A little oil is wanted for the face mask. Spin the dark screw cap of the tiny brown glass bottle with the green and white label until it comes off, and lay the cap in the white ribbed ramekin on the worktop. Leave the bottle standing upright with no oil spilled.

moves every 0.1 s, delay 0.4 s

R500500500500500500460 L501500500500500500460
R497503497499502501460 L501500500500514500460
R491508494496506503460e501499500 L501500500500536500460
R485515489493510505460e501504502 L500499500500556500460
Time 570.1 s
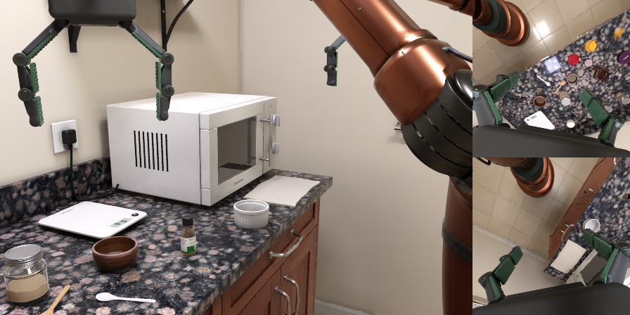C514 R571519497500600500405500470138e653480496 L458522383500600500405500470138e528460439

R479520486491514507460e501511506 L500499499500565500460e520463466
R475525484489516509460e500520510 L501499499500568500460
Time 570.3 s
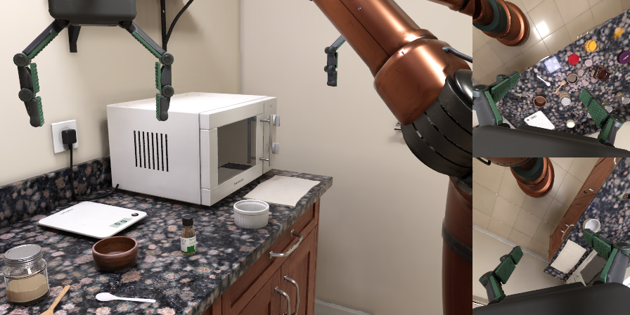C514 R571519497500600500405500470134e653480496 L458522383500600500405500470135e528460439

R473527484488517510465 L500499500500568500460
R472528483488517510500 L500499500500569500463
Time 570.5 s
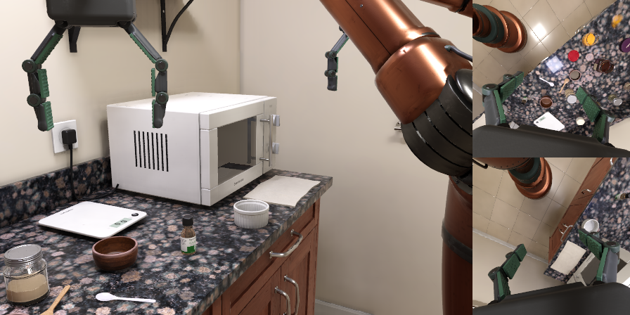C514 R569521496498600497404498473119e653481496 L458522383500600500400500493119e529457437

R473527483488517510500 L501499500500569501500e513477465
R472527483488517510500e502533513 L501499500501569501500e508486478
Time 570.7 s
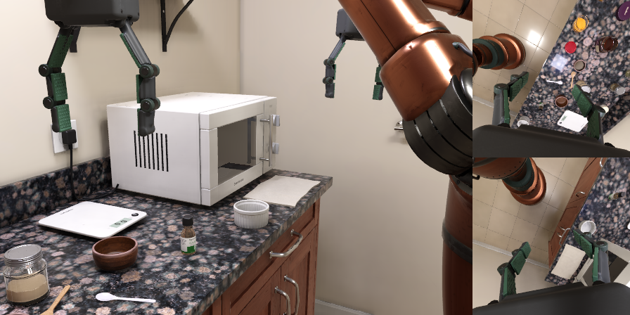C514 R565524493494600492402493482100e653482497 L458522383500600500405500533101e533451432

R473527484488517510500e503534513 L500499500500568500500e504494490
R473528485488518510500 L500500500500568500500e501498496
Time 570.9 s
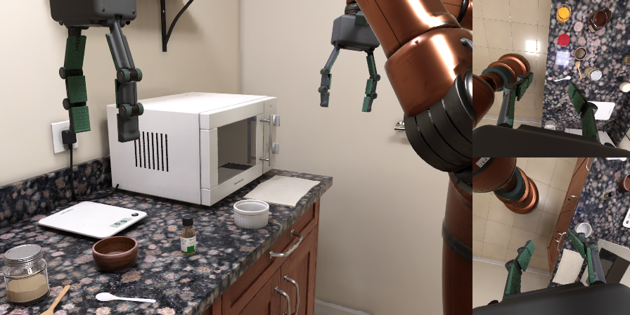C514 R561529491487598486401486493082e653485499 L458522383501600500426501568083e536445425

R473528486488518510500 L500500501500568500500e500501500
R473528485488518510500 L501500500500569500500e500502503
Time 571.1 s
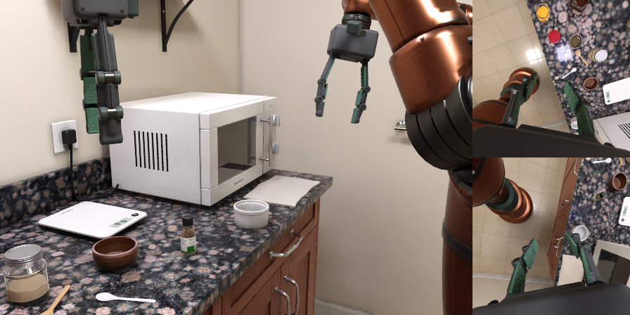C514 R556534488480596481402481504070e653490501 L458522383500600500460500592065e538440418

R473528485488517510500 L501499499500568500500e500502503
R473528486488517510500 L502501508500557500500e502504510
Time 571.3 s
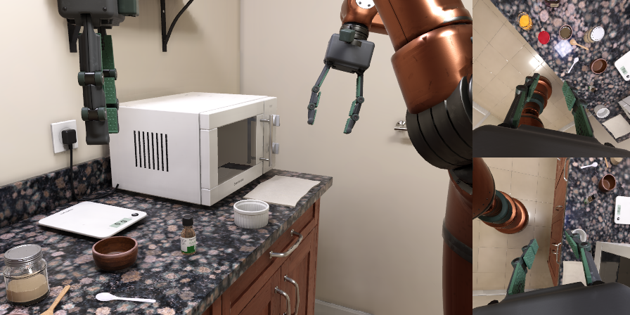C514 R551539485473593477404476516070e653496503 L458522383500600500499500600060e539439415

R473528486488517510500 L504504521500539500500e506505515
R473528486488517510500 L508508537500525500500e513504519
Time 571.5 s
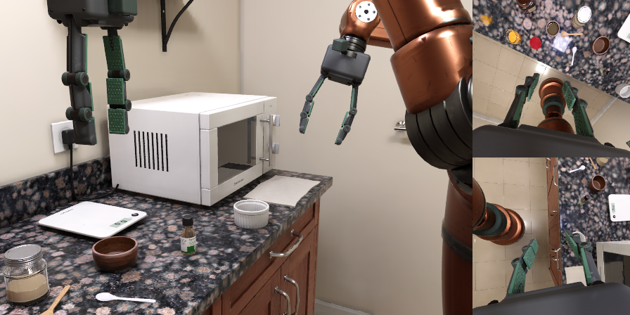C514 R546544482465590474408473528070e654501504 L458522383500600500539500592060e539439415

R474529487488517510500 L511512551500519500500e518503519
R474529487489518510500 L513516558501519500500e520503518
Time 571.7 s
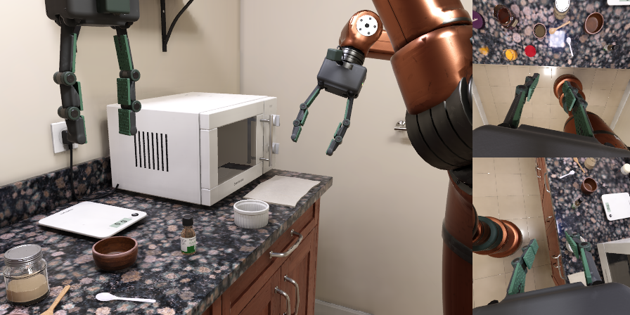C514 R541549480457586471413470539070e655506506 L458522383500600500572500569060e539439416

R473529487489518510500 L513518562501520500500e520504517
R473528487489517510500 L513522562501520500500e517504516
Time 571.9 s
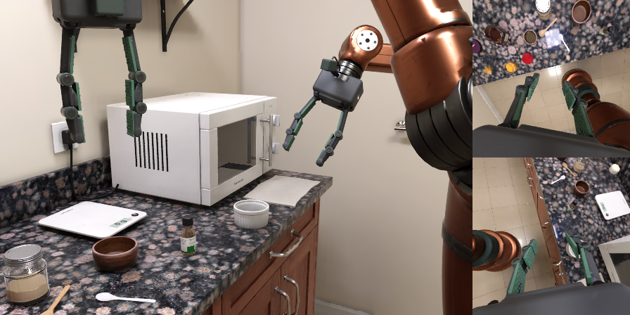C514 R537553477450581470419469550070e655512507 L459523387500600500586500552060e540440418

R472528488488517510500 L512524561500520500500e514505514
R472529488488517509500 L512527560501520500500e511505514
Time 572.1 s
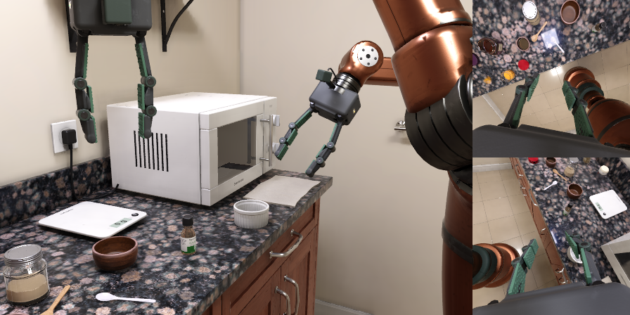C514 R532558475442576470427468560070e656517508 L460525396500600499591500542060e543440421

R472529489488518509500 L512529559501520500500e508507513
R472528489489518509500 L512531557501520500500
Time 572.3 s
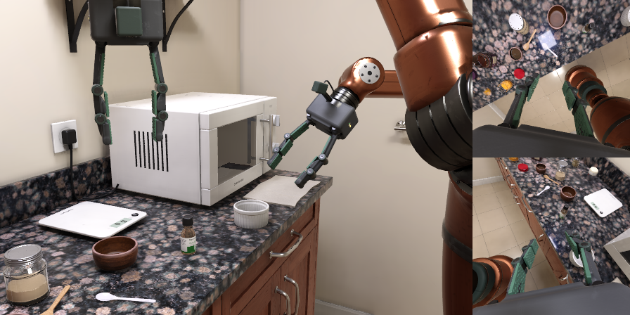C514 R527563473435571472436469570070e655521508 L462528407500600500595500530060e546441425

R472529489489518510500 L512533556501520500500
R472528489489517510500e478508491 L511535554501521500500
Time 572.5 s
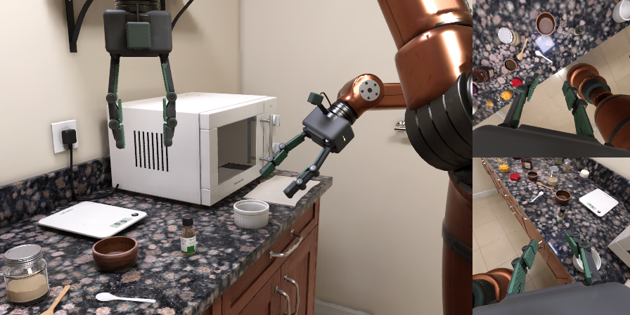C514 R522568470429565474445471578070e655525508 L464532418500600499598500519060e549442427

R472528489489517509500e479526489 L511539553501521500500
R471528490489517509500e481554484 L510542550501520500500
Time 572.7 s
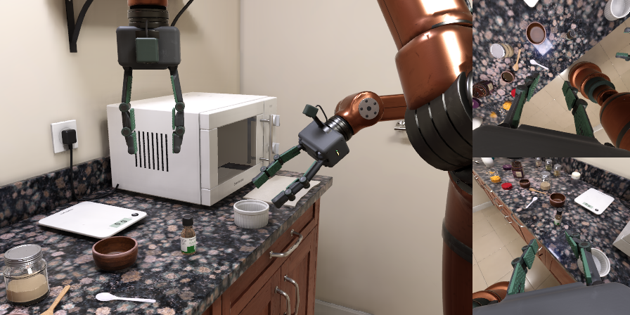C514 R517573469423560477455475586070e653529507 L466538428500600499600500507060e551443430

R469527492489518509500e485575478 L510546547501520500500
R469523496489518509500e487581471 L508546541501519500500
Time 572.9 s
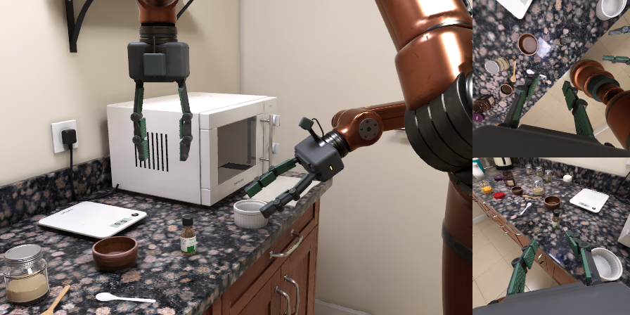C514 R512578467418554482466479591070e650530506 L468543437500600499600500495060e551445433

R471520498490517508500e487575467 L507545533501518500500
R475516500492514507500 L505540523502515500500
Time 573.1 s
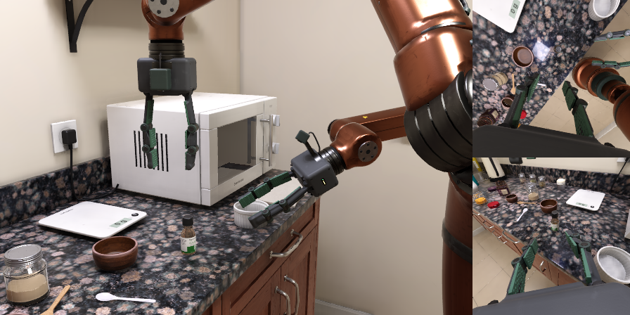C514 R508583464413548486476484596070e646533504 L470550447500600499598500482060e551447436

R480512501495512506500 L503534514502511500500
R487507502497508504500 L501523506501507500500
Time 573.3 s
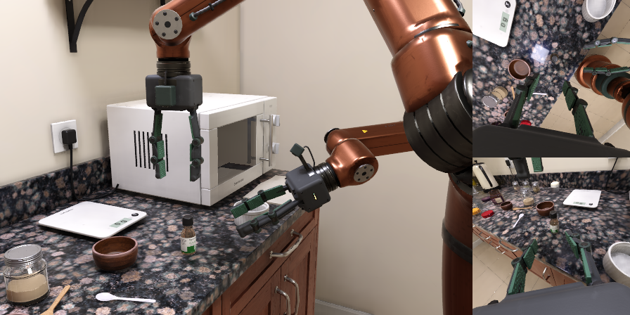C514 R502588462410542491486490598070e643544501 L471558455500600499596499470060e549450439

L501512502
R498501502
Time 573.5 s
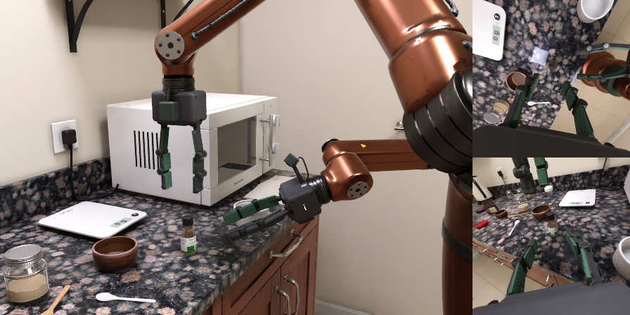C514 R497591462408538497495496600070e641557496 L472566460500600499592499460060e547453441

R500500500500501500500
hold
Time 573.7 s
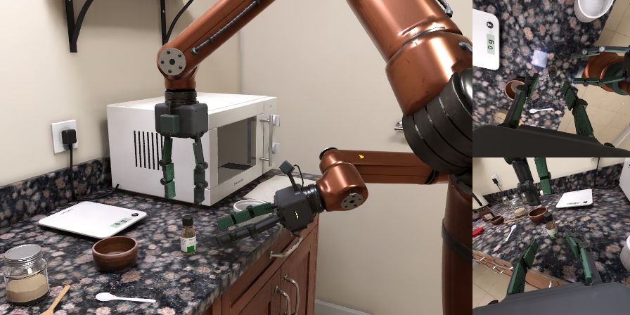C514 R494593462406535501501499600070e639566491 L473572463501600500589499454060e544455442

hold
R493502501500500500480 L501504499500505500482
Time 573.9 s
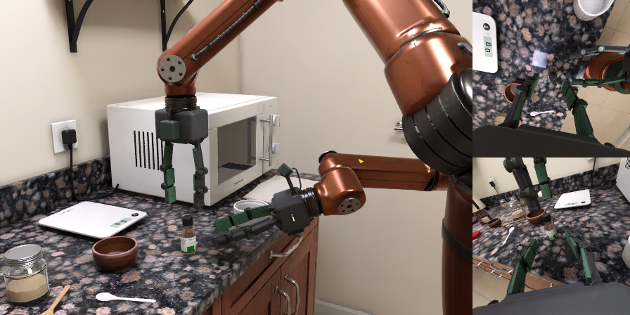C514 R493594462406534503504500600070e638569488 L473574463501600500588499453060e542456443

R485504501 L503509499500509501500
R474507501 L504516499501515501500
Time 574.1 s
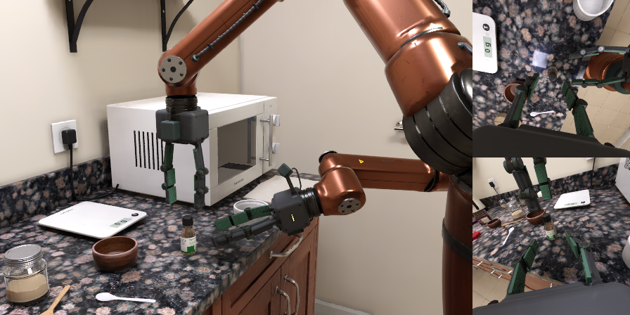C514 R493594462406534504504500600070e638570488 L473574463500600500588499453060e542456443

R468510501 L503520499501518500500
R468510502 L502520499500519500500
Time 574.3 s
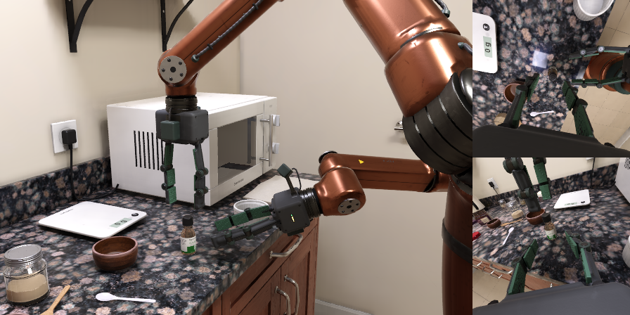C514 R493594462406534504504500600070e638570487 L473574463500600500588500453060e542456443

R471510502 L501519500500517500500
R477508501e477488487 L501515500500514500500e491505501
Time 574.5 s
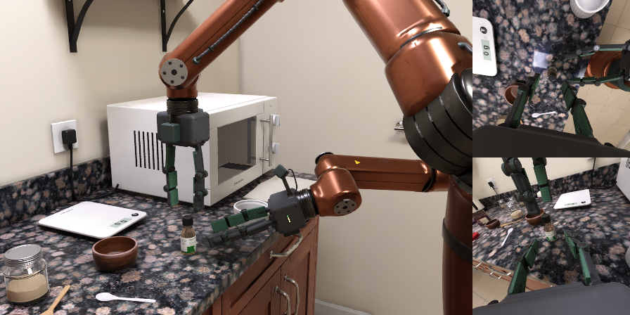C514 R490595462406534504504500600061e636569487 L473576463500600500585500447052e541456442

R483506501e482489489 L501511500500510500500e496505504
R490503500e489493493 L501507500500506500500e500504504
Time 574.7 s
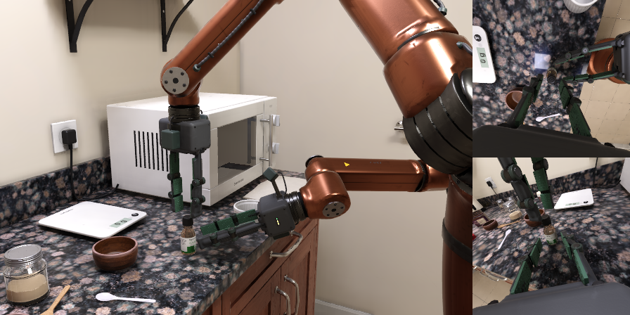C514 R484596462406534504504500600050e632568484 L474579463500600500578500438042e539455441

R496502501e495497497 L501503500e500502502
Re498500499 Le500501500
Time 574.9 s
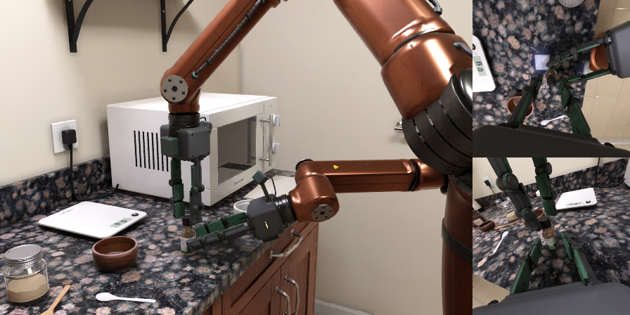C514 R479598463406534504504500600050e627565481 L474583463500600500572500430042e536456440

hold
hold
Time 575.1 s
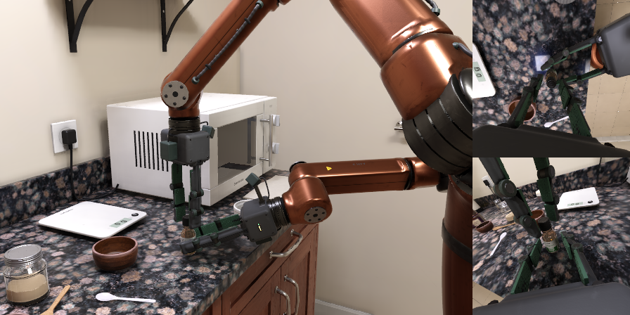C514 R476599463406534504504500600050e623563479 L474585463500600500567500426042e535457440

hold
hold
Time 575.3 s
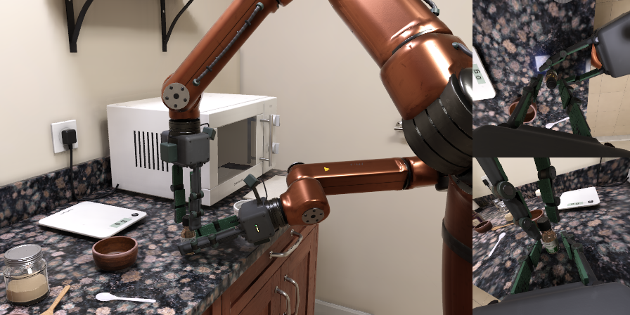C514 R475600463406534504504500600050e622563479 L474585463500600500566500425042e535458441

R501499499
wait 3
R500499500500500500471 L501499500500500500471
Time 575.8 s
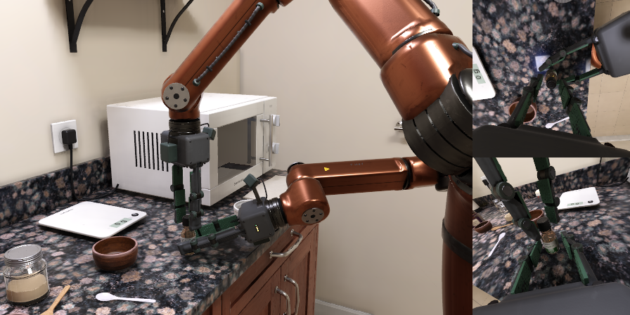C514 R475600463406534504504500600050e622563479 L474585463500600500567500425042e535458441

hold
hold
hold
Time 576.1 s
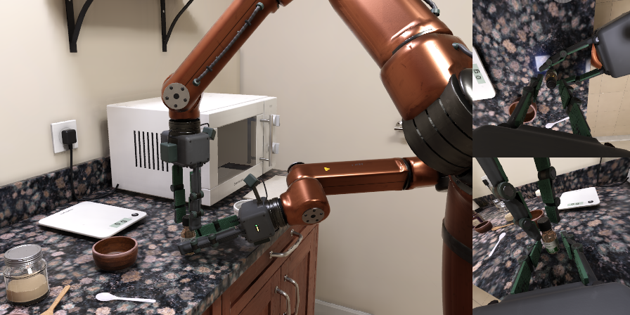C514 R475599463406534504504500600050e622563479 L474585463500600500567500425042e535458441

R501500500 L500500500
hold
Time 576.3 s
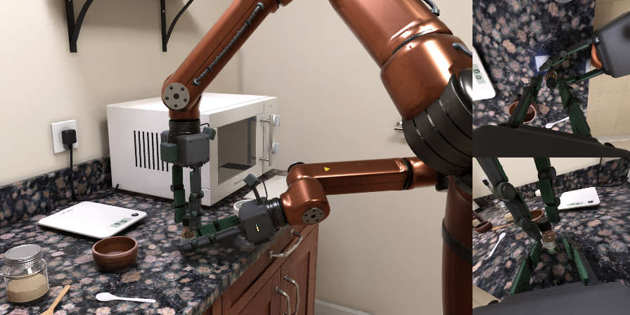C514 R475599463406534504504500600049e622563479 L474585463500600500567500425041e535458441

hold
hold
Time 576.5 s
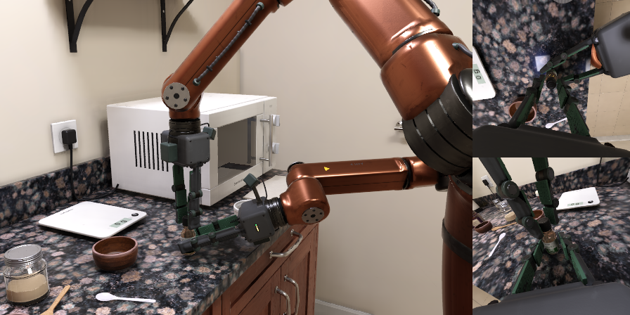C514 R475599463406534504504500600035e622563479 L474585463500600500567500425028e535458441

hold
hold
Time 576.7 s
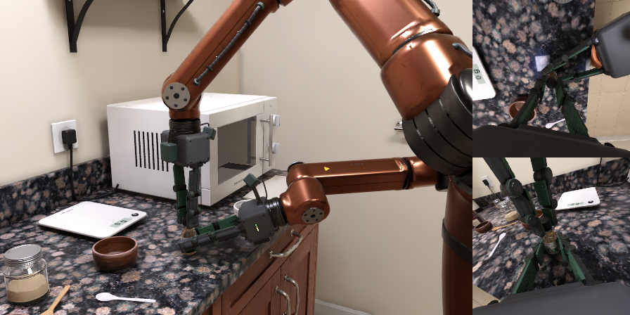C514 R475599463406534504504500600031e622563479 L474585463500600500567500425023e535458441

L500500500500488500500
L500500500500467500500
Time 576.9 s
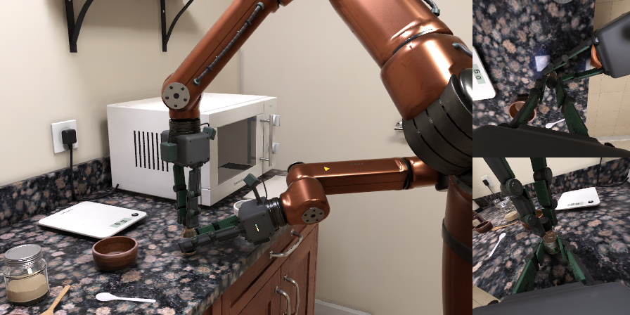C514 R475599463406534504504500600030e622563479 L474585463500600500567500425023e535458441

L500500500500447500500
L500499500500435501500
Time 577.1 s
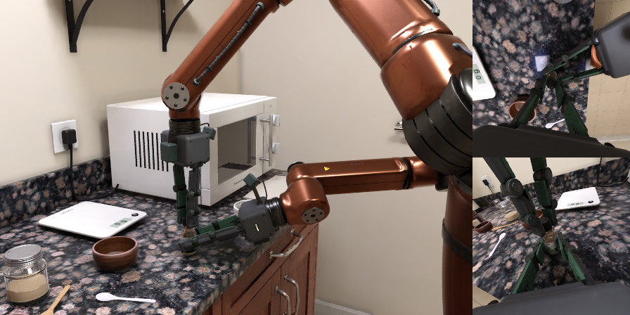C514 R475599463406534504504500600030e622563479 L474585463500600500567500425022e535458441

L500499500500431501500
L500499500500431501500
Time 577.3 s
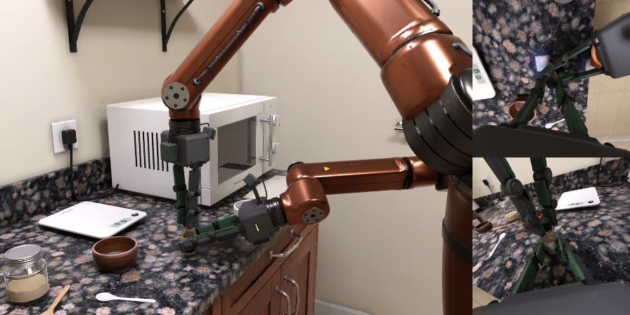C514 R475599463406534503504500600030e622562479 L474585463500600500568500427022e535458441

L500499500500432500500
L499499500499432500500
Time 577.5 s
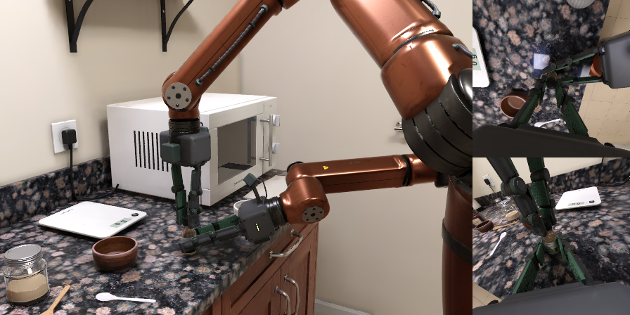C514 R475599463406535502503500600030e622561479 L474585463501600500585500447022e538460444

L499499500499433500500
L499499500499433500500
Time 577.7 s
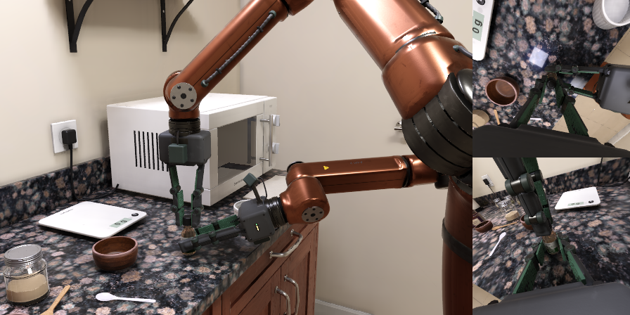C514 R475599463406535503504500600030e622562479 L474585463500600501599500486022e542463449

L500499500499433501500
L500499500499432500500
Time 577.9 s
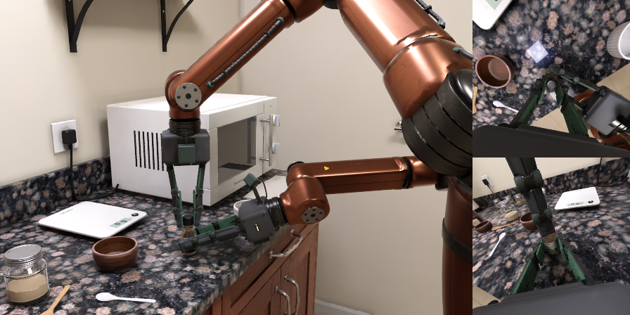C514 R475599463406534504504500600030e622562479 L474585463500600501597500526022e546466453

L500499500500432500500
L499499500500432500500
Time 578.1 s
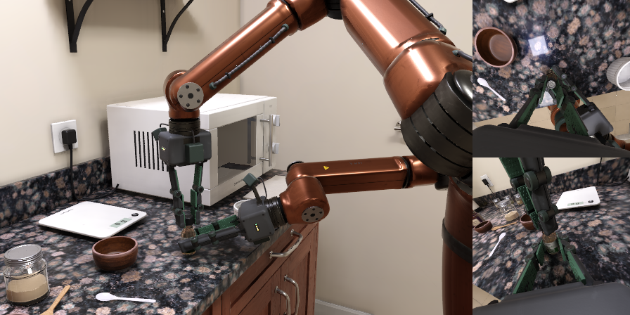C514 R475599463406535504504500600030e622562479 L474585463500600501579499562022e549471457

L499499500500433500500e509520511
L499499500499433500500
